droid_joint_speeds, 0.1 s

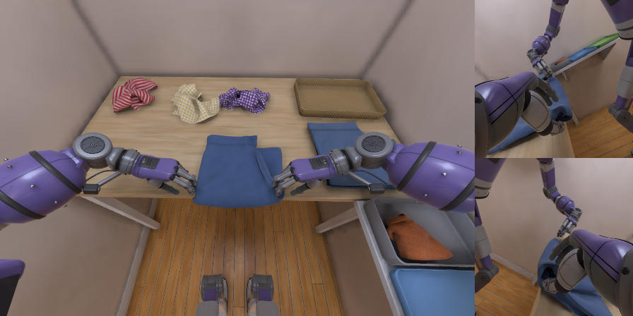R joints 58 67 -63 108 129 -54 -83, 331 -139 862, -15 40 -90, -1 91 41, 41, tips 15 19 124, 24 74 125, 6 75 125, -10 40 66. L joints 40 62 -38 107 120 -63 -78, 334 154 862, -14 -40 -90, 0 91 -41, 41, tips 15 -19 124, 24 -74 125, 6 -75 125, -10 -40 66. Torso joints 444. Base. Head 0 57. Camera 151 0 1314, 54 0 -84, 0 -100 0

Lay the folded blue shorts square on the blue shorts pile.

[-0.03, 0.38, 0.09, 0.50, -0.15, 0.32, 0.09, 0.57, 0.000, 0.000, 0.000, 0.000, 0.000, 0.000, 0.000, 0.000, 0.000, 0.000, 0.000, 0.000, -0.20, 0.38, 0.20, 0.45, -0.01, 0.33, 0.03, 0.57, 0.000, 0.000, 0.000, 0.000, 0.000, 0.000, 0.000, 0.000, 0.000, 0.000, 0.000, 0.000, 0.000, 0.000, 0.000, 0.00, 0.00, 0.00]
